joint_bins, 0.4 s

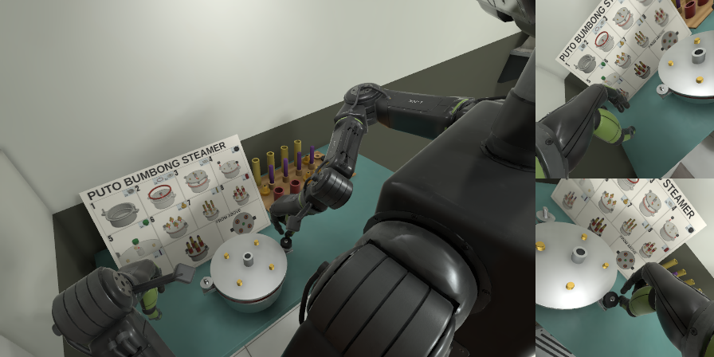R joints 83 10 -106 124 39 -93 110, 346 42 926, 1 0 -100, 99 15 1, 0, tips 14 41 122, 16 58 123, 6 44 70, -10 41 62, -21 41 56. L joints 6 27 31 126 52 -108 -19, 370 366 971, 0 0 -100, -93 36 0, 36, tips 15 -21 124, 24 -72 125, 7 -72 125, -10 -40 66, -21 -39 60. Torso joints 463. Base. Camera 11 356 1470, 61 -49 -62, -66 -75 -6

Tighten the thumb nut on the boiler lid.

128 128 128 128 128 128 128 50 119 126 128 136 130 128 128 128 128 128 128 128 128 128 128 128 128 128 128 128 128 128 95 128 128 128 128 128 128 128 128 128 128 128 128 128 128 128 128 128 128 128
